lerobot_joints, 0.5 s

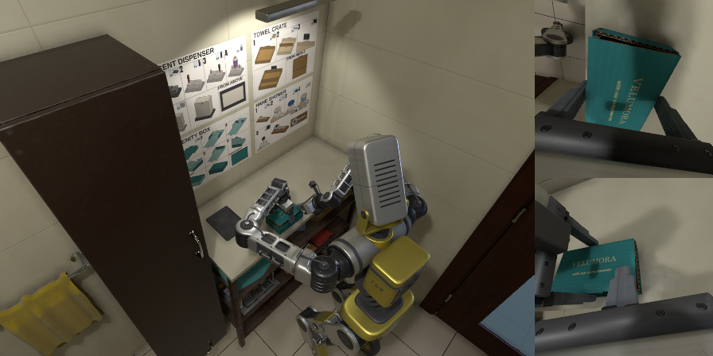R joints 109 23 -128 126 -148 60 -61, 449 -41 897, 69 22 -69, 21 -97 -10, 0. L joints 86 22 -94 87 -89 76 -20, 472 32 873, 0 -16 -99, 99 10 -1, 96. Torso joints 373. Base. Camera -257 662 2032, 58 -43 -69, -60 -80 0
{"right_j1.pos": 108.8, "right_j2.pos": 23.0, "right_j3.pos": -128.2, "right_j4.pos": 125.9, "right_j5.pos": -148.1, "right_j6.pos": 60.4, "right_j7.pos": -60.9, "right_grip.pos": 0, "left_j1.pos": 86.4, "left_j2.pos": 22.2, "left_j3.pos": -94.2, "left_j4.pos": 87.0, "left_j5.pos": -89.2, "left_j6.pos": 75.9, "left_j7.pos": -19.8, "left_grip.pos": 88, "t1.pos": 373.1, "forward.pos": 0.0, "left.pos": 0.0, "turn_left.pos": 0.0}

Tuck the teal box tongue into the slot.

{"right_j1.pos": 109.5, "right_j2.pos": 23.1, "right_j3.pos": -128.0, "right_j4.pos": 125.9, "right_j5.pos": -146.4, "right_j6.pos": 59.8, "right_j7.pos": -61.7, "right_grip.pos": 2, "left_j1.pos": 86.0, "left_j2.pos": 21.1, "left_j3.pos": -93.9, "left_j4.pos": 83.4, "left_j5.pos": -88.1, "left_j6.pos": 76.6, "left_j7.pos": -21.9, "left_grip.pos": 86, "t1.pos": 372.9, "forward.pos": -0.1, "left.pos": 0.0, "turn_left.pos": 0.0}
